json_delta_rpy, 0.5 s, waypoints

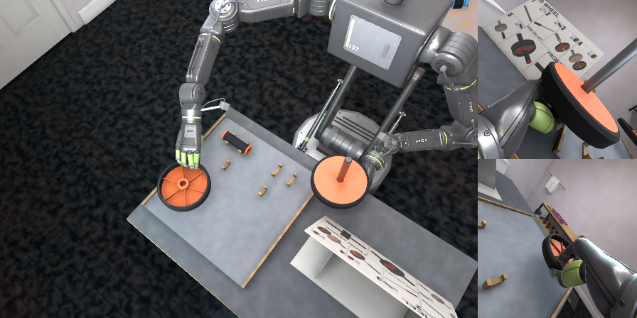R 684 -245 109, 33 15 -93, 75 56 36, 1, tips 17 40 123, 17 59 126, 6 54 126, -13 53 120, -27 62 109. L 474 155 67, 75 -63 -17, -65 -76 -3, 26, tips 15 -26 124, 20 -66 125, 3 -66 125, -13 -66 122, -28 -63 109. Base. Camera 941 250 1156, -30 -34 -89, -62 78 -8

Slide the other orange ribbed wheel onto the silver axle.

{"right": {"position": {"x": -21.1, "y": 32.6, "z": 45.5}, "rotation": {"roll": -0.4, "pitch": 0.0, "yaw": 5.1}, "grip": 0.00, "thumb": {"thumb_x": -6.1, "thumb_y": 27.7, "thumb_z": -13.9}, "index": {"index_x": 2.8, "index_y": -22.1, "index_z": -9.9}, "middle": {"middle_x": -1.4, "middle_y": -13.8, "middle_z": -7.8}, "ring": {"ring_x": 0.8, "ring_y": -3.0, "ring_z": -1.6}}, "left": {"position": {"x": 0.1, "y": 0.3, "z": -0.7}, "rotation": {"roll": -0.3, "pitch": -0.5, "yaw": 0.0}, "grip": 0.12, "thumb": {"thumb_x": 0.0, "thumb_y": -32.0, "thumb_z": -12.0}, "index": {"index_x": -0.1, "index_y": 18.3, "index_z": -6.3}, "middle": {"middle_x": 1.0, "middle_y": 11.0, "middle_z": -4.0}, "ring": {"ring_x": 0.4, "ring_y": 4.2, "ring_z": -1.1}, "little": {"little_x": 0.1, "little_y": 0.0, "little_z": 0.0}}, "base": {"forward": 0.3, "left": 0.6, "turn_left": 0.0}}
